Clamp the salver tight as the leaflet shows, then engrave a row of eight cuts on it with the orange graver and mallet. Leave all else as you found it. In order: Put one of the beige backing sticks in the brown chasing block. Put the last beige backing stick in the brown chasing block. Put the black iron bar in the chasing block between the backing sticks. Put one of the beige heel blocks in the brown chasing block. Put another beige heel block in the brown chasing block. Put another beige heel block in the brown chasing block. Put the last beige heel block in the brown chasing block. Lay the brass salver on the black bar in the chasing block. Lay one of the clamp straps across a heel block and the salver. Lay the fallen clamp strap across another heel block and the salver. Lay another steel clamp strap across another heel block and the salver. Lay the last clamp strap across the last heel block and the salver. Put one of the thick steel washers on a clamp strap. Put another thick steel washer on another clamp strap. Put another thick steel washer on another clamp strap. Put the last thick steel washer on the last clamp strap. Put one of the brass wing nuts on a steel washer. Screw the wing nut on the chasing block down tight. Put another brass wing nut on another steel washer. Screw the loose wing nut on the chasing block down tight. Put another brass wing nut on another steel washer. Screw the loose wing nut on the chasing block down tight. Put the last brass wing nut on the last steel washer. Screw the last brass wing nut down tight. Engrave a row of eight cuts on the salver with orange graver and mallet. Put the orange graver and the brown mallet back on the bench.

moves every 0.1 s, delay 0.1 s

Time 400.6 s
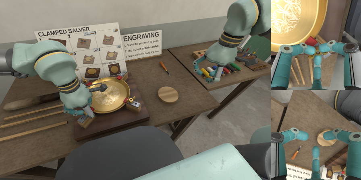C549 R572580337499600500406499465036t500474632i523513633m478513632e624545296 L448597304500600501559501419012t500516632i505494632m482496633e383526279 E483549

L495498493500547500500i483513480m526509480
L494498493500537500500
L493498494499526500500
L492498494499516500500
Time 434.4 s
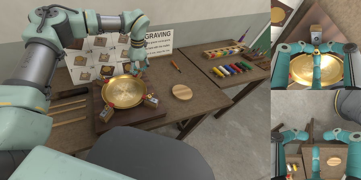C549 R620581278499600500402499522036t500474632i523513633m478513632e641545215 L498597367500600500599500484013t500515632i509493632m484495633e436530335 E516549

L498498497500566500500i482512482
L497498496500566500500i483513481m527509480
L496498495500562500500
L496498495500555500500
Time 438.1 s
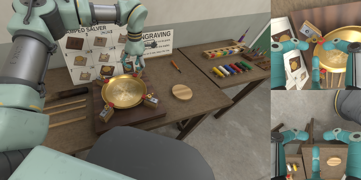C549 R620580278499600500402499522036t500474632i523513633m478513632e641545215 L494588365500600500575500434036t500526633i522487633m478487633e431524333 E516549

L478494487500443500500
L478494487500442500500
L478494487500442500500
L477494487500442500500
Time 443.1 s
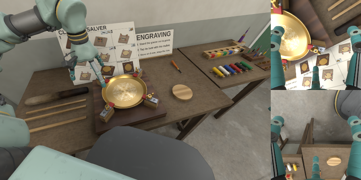C549 R620580278500600500402500522142t500418646i571541647m429541647e642545216 L450579340500600500403500476142t500582647i571459647m429459647e387537316 E516549

B503488533
B504483545
B505479555
B506476563
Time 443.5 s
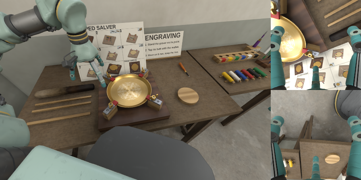C549 R620580279500600500402500522142t500418646i571541647m429541647e642545216 L450579340500600500403500476142t500582647i571459647m429459647e387537316 E516549

B507474570
B508472575
B509471577
B508472576
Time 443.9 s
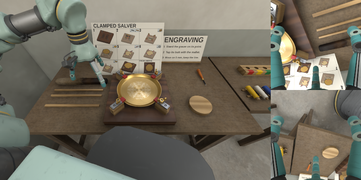C549 R620580279500600500402500522142t500418646i571541647m429541647e641545216 L450579340500600500403500476142t500582647i571459647m429459647e386537316 E516549

B508473572
B507475565
B506478557
B504482548
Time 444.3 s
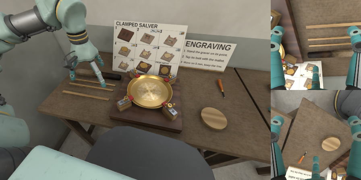C549 R620581279499600500402499522142t500418646i571541647m429541647e641545216 L450579340500600500403500476142t500582647i571459647m429459647e386537315 E516549

B503487536
B502492523
hold
hold
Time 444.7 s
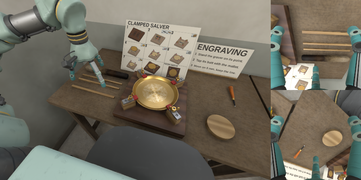C549 R620580278499600500402499522142t500418646i571541647m429541647e641545216 L450579340500600500403500476142t500582647i571459647m429459647e386537315 E516549

hold
hold
hold
hold
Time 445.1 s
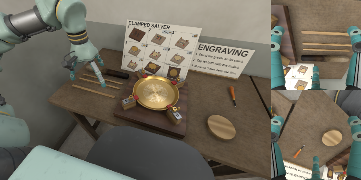C549 R620580278500600500402500522142t500418646i571541647m429541647e641545216 L450579340500600500403500476142t500582647i571459647m429459647e386537316 E516549

R501502509500487500500t500509500i493496500m508496500 L499504511500494500500t500492500i493504500m507504500
R503505520500473500500t500513500i489494500m511494500 L498510525500487500500t500488500i490506500m510506500
R505509532500459500500t500512500 L497518544500477500500t500489499i491505499m509506499
R507511539500450500500t500508500i491495499m509495499 L496523558500470500500t500492499i492505499m508505499
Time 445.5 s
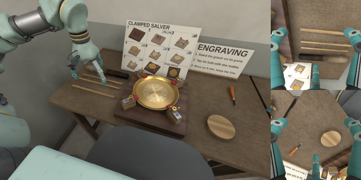C549 R621582284499600500400499498125t500430647i561536647m439536647e641545220 L450582347500600500407500464125t500571647i561465647m439465647e388538318 E516549

R508512542500445499500t500506500i491494500m509494500 L496527566500465500500t500494500i491505500m509505500
R508512543501442499500t500505500i490494500m510494500 L495528570501463500500t500495500i490506500m510506500
R508512543501442500500t500505500i490494500m510494500 L495529571501462500500t500495500i490506500m510506500
R508512543501442500500t500506500i490494500m510494500 L495528571501462500500t500493500i490506500m510506500
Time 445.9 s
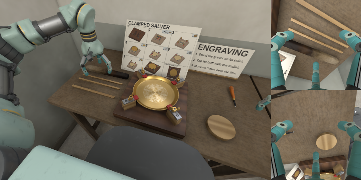C549 R624587298499600499421499439103t500437647i550529647m450529647e640543231 L449591369500600499429499430103t500563647i550471647m450471647e396543324 E516549

R508513543501442500500t500507500i490494500m510494500 L495528567501464500500t500492500i496502500m504502500
R508513543501442499500t500508500i490494500m510494500 L496526561501467500500t500492500i496502500m504502500
R508512543501442499500t500509500i490494500m510494500 L497525545502475500500t500492500i497502500m503502500
R508512543501442499500t500509500i489494500m511494500 L498523528502484500500t500501500i495503500m505503500
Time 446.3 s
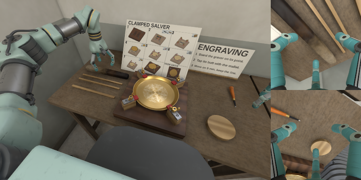C549 R626591312500600499476499403079t500446647i539522647m462522647e637542243 L447600390500600499460499408088t500554647i544474647m456474647e409548331 E516549

R508512543501441500500t500509500i489494500m511494500 L498517513t500491499i483510497m517510497
R507512542501441500500t500511500i489494500m511494500 Lt500497500i499500500m501500500
R508512543501441500500t500512500i494497500m506497500 Lt500499500i502499500m498499500
R508512543501442500500t500512500i495497500m505497500 L500499499t500501500i508495501m492495501
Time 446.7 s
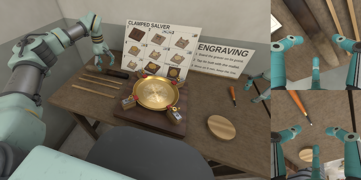C549 R629596327500600499541500409052t500459647i527515647m474515647e632541256 L447605393500600500466500406076t500550647i538478646m462478646e412551332 E516549

R508513543501442500500t500512500i496498500m503498500 L500499499500500500500
R508513541501444500500t500503499i495497498m505497498 Lt500499500
R506516532501456499500t500511496i484490493m516490493
R504519521501470499500t500502499i498499499m502499499
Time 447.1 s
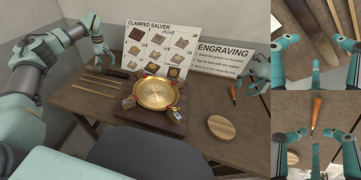C549 R632601341499600499587500450034t500470646i520511645m480511645e624541270 L447605393500600500466500406082t500550646i542475647m458475647e412551332 E516549

R502515510501484499500t500511497i490494496m510495496 L500498498
Rt500498502i508505503m492505503
Rt500501500i500500501m500500501
Rt500497502i508505503m492504503
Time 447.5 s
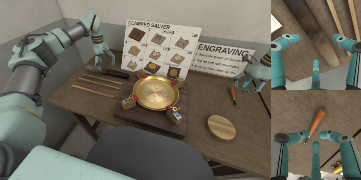C549 R633605344500600500593500463029t500474645i518510645m482511645e622543273 L447605393500600500466500406082t500550646i542475647m458475647e412551332 E516549

Ri505503502
hold
R498504499500499500500 L500503500
R498514500500497500500 L499512502500499500500
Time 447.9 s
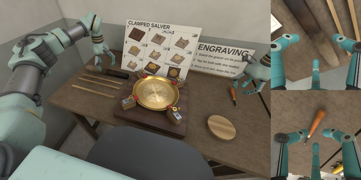C549 R633605344500600500593500463037t500473646i523513647m478513646e622543273 L447605393500600500466500406082t500550646i542475647m458475647e412551332 E516549

R497523500500496500500 L499520502
R498529500 L499527501
R498528499 L500526500
R499523499 L500522499
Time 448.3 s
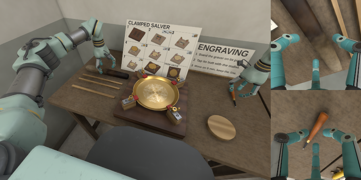C549 R632614344500600500594500466037t500473646i523513647m477513646e621548274 L447613394500600500467500406082t500550646i542475647m458475647e413555332 E516549

R499516499 L500515499
hold
hold
R499501498
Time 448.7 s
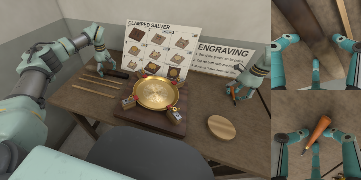C549 R632618345500600500594500466037t500474646i523513646m477513646e621551274 L447617394500600500467500406082t500550646i542475647m458475647e413558332 E516549

hold
Rm499500501
Rt500500501
Rm499501501
Rt500504500i496497500m503498500
Rt500505500m504498500
R500501498t500505500m504497500
Rt500505500i496498500m504497500
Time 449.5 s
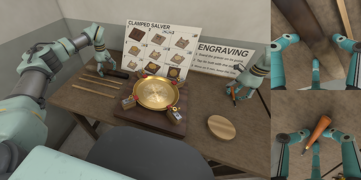C549 R632618345500600500594500466030t500477647i520512646m480512646e621551275 L447617395500600500467500406082t500550646i542475647m458475647e413558332 E516549

Rt500505500i496498500m504497500
Rt500505500i496498500m504498500
Rt500501500i496497500m504498500
Ri496497500m499500500
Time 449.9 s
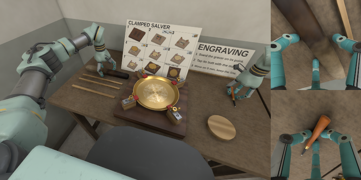C549 R632617345500600500594501466023t500481647i516510647m484510647e622551275 L447617395500600500467500406082t500550646i542475647m458475647e413558332 E516549

R501497498i495496500m499500500
R501490498
R500478498t500502499i499499499m501499500
R500464498t500510496i491494494m510493495
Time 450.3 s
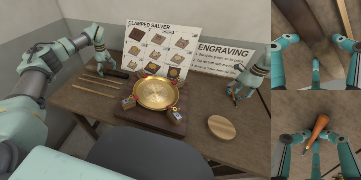C549 R632616344500600500594500466021t500479647i513508648m484510647e621549274 L447617395500600500467500406082t500550646i542475647m458475647e413558332 E516549

R499458498t500518491i482488487m520488488
R499460498t500523488i476484482m524485483
R499470499t500523487i483485486m516487488
Rt500524487i487485489m512488491
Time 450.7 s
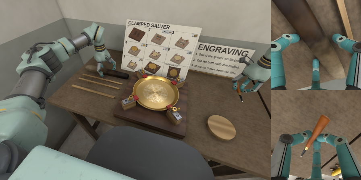C549 R632604344500600500594500466008t500481647i505507643m494507642e621542274 L447617395500600500467500406082t500550646i542475647m458475647e413558332 E516549

R499492499i488485490
Rt500523488i489484490m511487492
L500499498
Ri489483489m511486491
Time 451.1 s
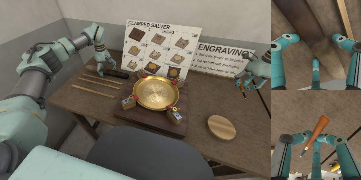C549 R632601344500600500594500466008t500481647i505507643m493506643e621541274 L447617394500600500467500406082t500550646i542475647m458475647e413558332 E516549

Lt500496500i497502500m504502500
Rt500523487i490482489m510487491 Lt500488500i490506500m510506500
Lt500488500i490506500m510506500
Rt500524487i491482490m509487492 Lt500488500i490506500m510506500
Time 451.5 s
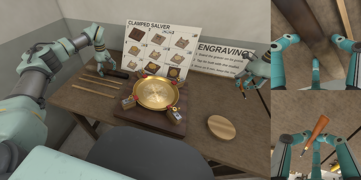C549 R632601344500600500594500466008t500481647i505506643m494506643e621541274 L447617394500600500467500406069t500542647i537478647m463478647e413558332 E516549

Lt500501500i489506500m510506500
Rt500524486m508487492 L500499499t500495498i494504498m506504498
Lt500483495i483511493m517512493
Rt500525486i492481491m507486493 Lt500470489i475516486m526517486
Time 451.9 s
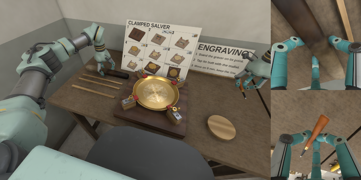C549 R632601344500600500594500466008t500481647i505506643m493506643e621541274 L447617394500600500467500406054t500540646i527483646m472482646e413558332 E516549

Lt500468488i475518486m525519486
Ri493481491m506487494 Lt500465486i482520488m519520488
L500496499i491520493m509520493
Rt500525485i494480490m506487493 L499489499t500467488i494521494m505521494
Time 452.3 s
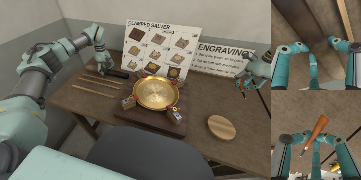C549 R632601344500600500594500466008t500480647i505506643m493505643e621541274 L447618394500600500467500406036t500539646i512485641m488484641e413558332 E516549

L499480498t500467487i495522493m505522493
Rt500526485i495481491m505486494 L500467498
L500457498i496522492m503522493
L500456498i497523493m502522494
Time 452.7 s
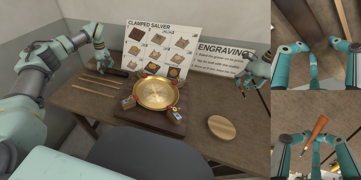C549 R632601344500600500594500466008t500480647i505505643m493505643e621541274 L447611394500600500467500406036t500539646i513485642m488485641e412553332 E516549

Rm504486495 L500462498
L500475498t500465486i499523493m500523494
Ri495482492m503485494 Li500524493
Li501524494m498524495
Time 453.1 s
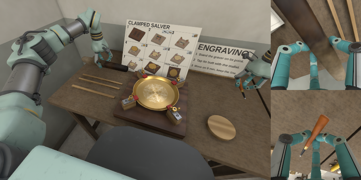C549 R632601344500600500594500466008t500480647i505505643m493505643e621541274 L447600394500600500467500406036t500540647i513486642m487486642e413548332 E516549

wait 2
L500497498
hold
Rt500527484i496482492 L501497497i502523494m498523494
hold
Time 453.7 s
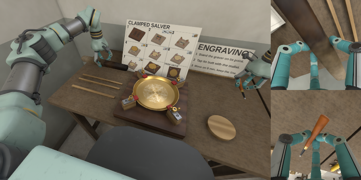C549 R632601344500600500594500466008t500480647i505505643m493505643e621541274 L447600394500600500467500406036t500540647i513487642m487486642e413547332 E516549

hold
L500497498
hold
Lt500464485m497523495
hold
R493496498503498501500 L503493496500506500500
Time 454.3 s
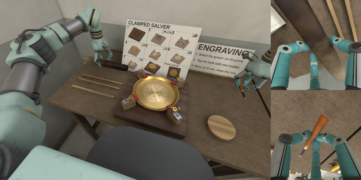C549 R632601344500600500594500466008t500480647i505505643m493505643e621541274 L447600394500600500467500406036t500541647i513487642m487487642e413547332 E516549

R482491498508495503500 L508485491500519500500
R467485498515490505500 L514476485500533500500
R452478497523486507500 L519468481500545499500
R441474496528483508500 L522464478499552499500
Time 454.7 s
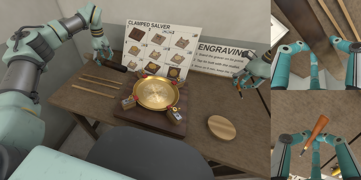C549 R623598345495599514597508476008t500480647i505505643m493505643e627542265 L451594390500600500440500420036t500541647i513487642m487487642e412543331 E516549

R435471496531482509500 L524462477499555500500
R432470497532481510500 L525461476499557500500
R431470498533480510500 L525461476499558500500t500463485i503522495m496522496
R430470498533480510500 L524461476498558500500
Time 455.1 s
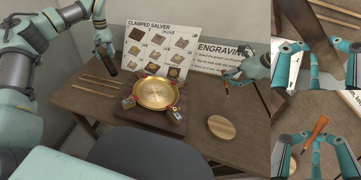C549 R601589345480587544598522502008t500480647i505505643m493505643e634547252 L459582383500600499404500472036t500541647i513487642m487487642e413534331 E516549

R430470498533479510500 L524461476498558500500
R430470499533479511500 L524461476498558500500
R430471499533479511500 L525460476499559500500
R430471500533479511500 L524460476499559501500
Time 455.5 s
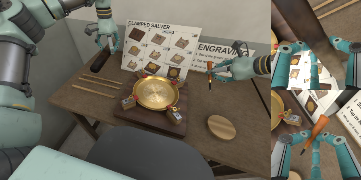C549 R578579346458563566591525533008t500480647i505505643m493505643e636555247 L467570376499600498407500537036t500541647i513487642m487487642e417523329 E516549

R430472500533480510500 L524461476499559501500
R430472500534480510500 L524461476499558501500
R430472500534480510500 L524461476499558501500
R431475501533480510500 L524461476499558501500
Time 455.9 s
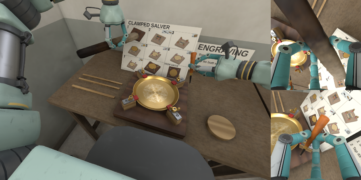C549 R554569347437531571577517561008t500480647i505505643m493505643e634565251 L475557369496600498451500587036t500541647i513487642m487487642e423513327 E516549

R432482502530481510500 L524461475499558501500
R437496505525485508500 L523463477500556501500
R445516507516491505500 L520466479500550500500
R456529507 L515474484500538500500
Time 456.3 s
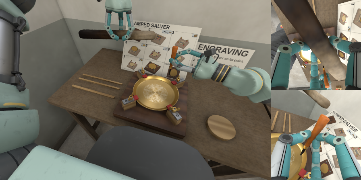C549 R533566348423504563564503577008t500480647i505505643m493505643e626577261 L483546361495600501512500599036t500541647i514487642m487487642e429502323 E516549

R470533505 L509483489500523500500
R483526503
R492516501
hold
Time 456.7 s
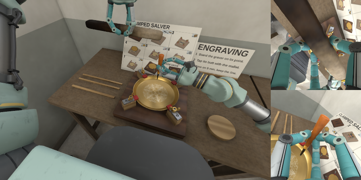C549 R526575350422502563563501578008t500480647i505505643m493505643e620586264 L486542359495600501532500595036t500541647i514487642m487487643e430499321 E516549

hold
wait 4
L499499499
hold
hold
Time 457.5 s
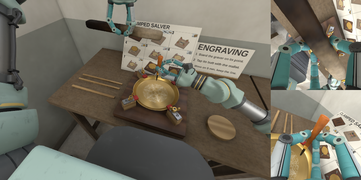C549 R525576350422502563563501578008t500480647i505505643m493505643e620587264 L485542359495600501532500595036t500541647i514487642m487487643e430500321 E516549

hold
R499503499 L507498496500500499500
R500509500 L515498493
R500513500500500501500 L521498491500501498500
R500512500 L523498490500501498500
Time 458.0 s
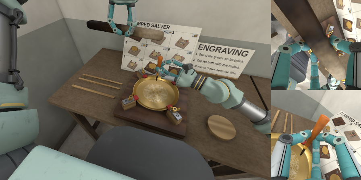C549 R526578351422503563563501578008t500480647i505505643m493505643e620587264 L488542358496600501532500595036t500541647i514487642m487487643e433500322 E516549

R499511499 L524498489500500497500
R499509499 L522498489500500497500
R498505498 L515497492
L508506495
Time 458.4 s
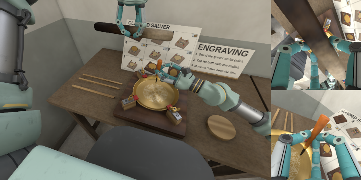C549 R526582351422502563563502578008t500480647i505505643m493505643e620587263 L496542355499600501532499595036t500541647i514487642m487487643e436500322 E516549

L502552498
L500605500
L498596500
R498499500 L499508499
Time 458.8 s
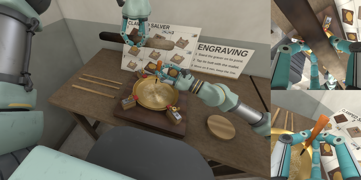C549 R526583351422502563563502578008t500480647i505505643m493505643e620587264 L497562355499600501532500595036t500541647i514487642m486487643e432515330 E516549

L500415497
L501397495
L501431493
hold
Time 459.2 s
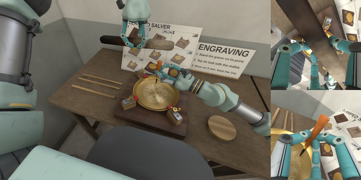C549 R526583351422502563563502578008t500480647i505505643m493505643e620587263 L497545355500600501532499595037t500541647i514487643m486487643e436501323 E516549

hold
hold
hold
hold
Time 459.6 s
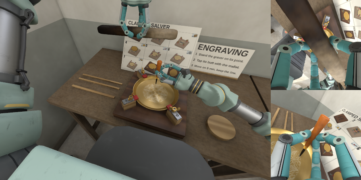C549 R526583351422502563563502578008t500480647i505505643m493504643e620587263 L497542355499600501532500595037t500541647i514487643m486487643e437500322 E516549

hold
R498498496 L500497498
hold
L499498498
